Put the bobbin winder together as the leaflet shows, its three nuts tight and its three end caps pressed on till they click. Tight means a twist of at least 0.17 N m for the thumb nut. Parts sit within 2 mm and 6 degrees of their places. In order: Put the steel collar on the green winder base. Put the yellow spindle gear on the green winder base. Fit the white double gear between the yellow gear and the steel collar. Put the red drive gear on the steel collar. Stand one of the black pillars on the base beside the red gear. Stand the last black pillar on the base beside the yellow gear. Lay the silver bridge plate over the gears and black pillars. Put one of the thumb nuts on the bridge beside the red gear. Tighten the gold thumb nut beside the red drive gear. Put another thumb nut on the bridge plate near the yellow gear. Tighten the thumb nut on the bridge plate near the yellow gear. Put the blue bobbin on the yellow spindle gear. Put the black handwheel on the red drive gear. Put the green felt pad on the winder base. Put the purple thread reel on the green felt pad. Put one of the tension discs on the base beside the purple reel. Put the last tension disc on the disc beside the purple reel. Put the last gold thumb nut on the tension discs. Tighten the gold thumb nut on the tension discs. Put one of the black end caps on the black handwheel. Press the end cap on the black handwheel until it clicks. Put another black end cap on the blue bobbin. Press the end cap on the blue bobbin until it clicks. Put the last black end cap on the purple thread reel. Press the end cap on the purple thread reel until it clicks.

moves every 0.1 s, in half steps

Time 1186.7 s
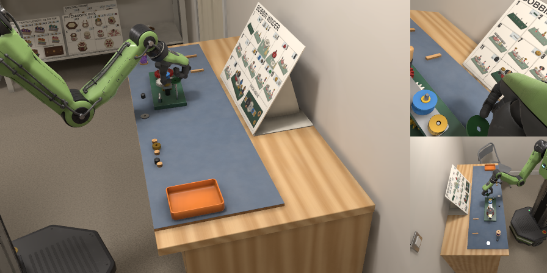C534 R467672593495599509586500552017t517524607i518568608m506545565r490542557e397662542

R498504501
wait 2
R500500500
R500504500
R500508500498500501500
R500510500
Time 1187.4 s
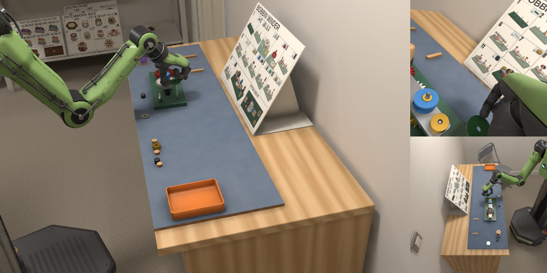C534 R466673593495599509586500552017t517524607i518568608m506545565r490542557e396663541

R502510499
R500512500
R500512500
R500512500
R500512500
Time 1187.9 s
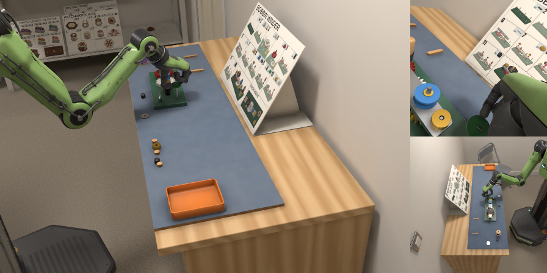C534 R467676593494599509586500552017t517524607i518568608m506545565r490542557e395663541

R500512500
R500512500
R500512500
R500510500
R500510500t498503498i500495499
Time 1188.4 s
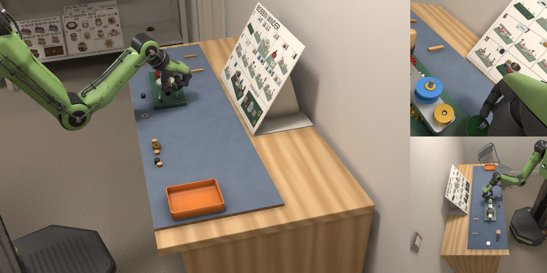C534 R467679593494599508586500552017t517524607i518568608m506545565r490542557e394664540

R500512500
R500512500500502500500
R500512500
R500512500
R500512500500500500500
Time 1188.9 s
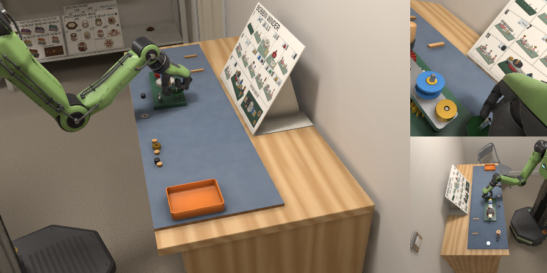C534 R467682593494599509586500551017t516524607i517568609m506545565r490542557e393665539

R500512500
R500512500
R500512500
R500510500
R500512500
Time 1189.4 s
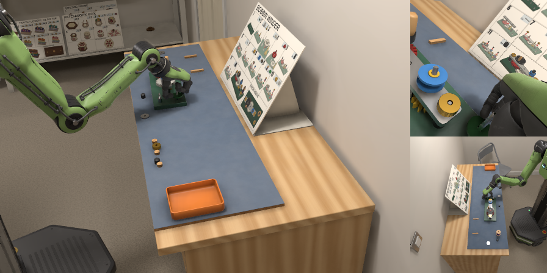C534 R467685593495599509586500551017t516524607i517568609m506545565r490542557e392665539

R500512500
R500512500
R500512500
R500510500
hold
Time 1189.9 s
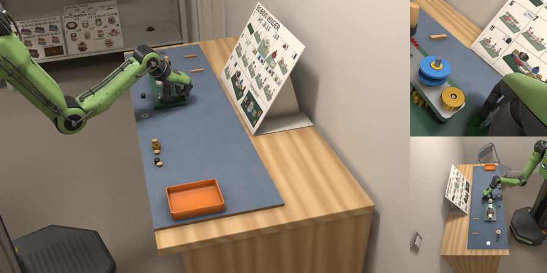C534 R467689593495599509586500551017t516524607i517568609m506545565r490542557e391666538

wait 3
R500502500
R499502498t500502499i501494497
hold
hold
Rt500502499i501495498
Rt500501499i500498499
Rt500499500i500501500
R500500500t500498500i500502500
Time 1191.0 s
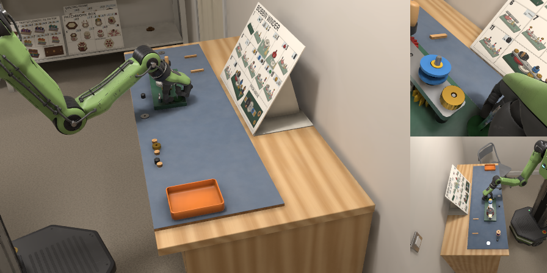C534 R467689592495599509586500551017t516524606i517569608m506545565r490542557e391666538

Rt499496500i499503500
Rt499495500i499504500
Ri499506500m500499504r500499503
Rt500498500m500500506r500499505
Rt501499500i500502499m500499507r500499506
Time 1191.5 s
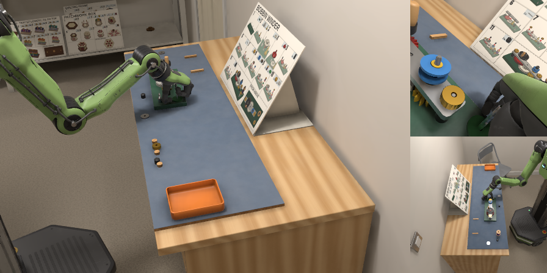C534 R467689592495599509586500551026t515519606i516575608m506544568r490541560e391666538

Rm500500505r500499505
hold
Rm500500502r500500502
R500498500r500500501
R500486500497496499500
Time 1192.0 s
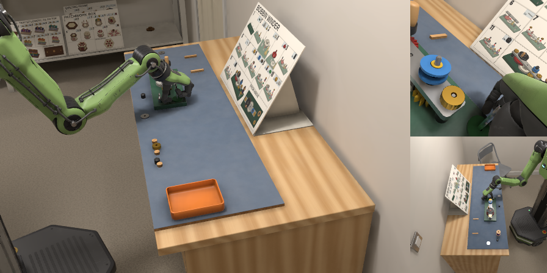C534 R467688592495599508586500551026t516518606i516575607m506544574r490540566e391666538

R501468502497492497500
R499444503496490495500
R500426504494488496500
R507418525494482496500
R514424553494476496500
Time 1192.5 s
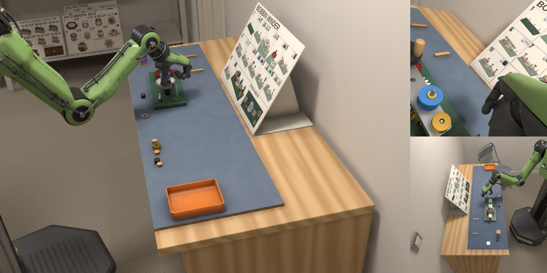C534 R468672596498600504579500562026t516518606i516575607m506544574r490540566e397662543

R520440577494472496500
R524456590494470496500
R527464596497474497500
R525466596499480498500
R522472580502488499500
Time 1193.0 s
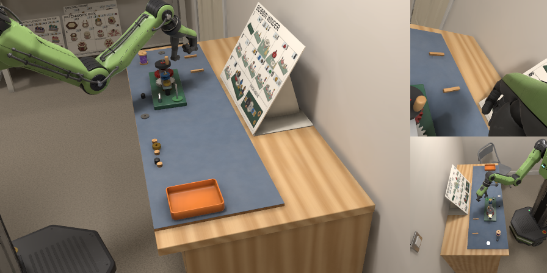C534 R474661619499600499563501578026t516518606i516575607m506544574r490540566e408646559

R515480561502492499500
R508490536
hold
hold
hold
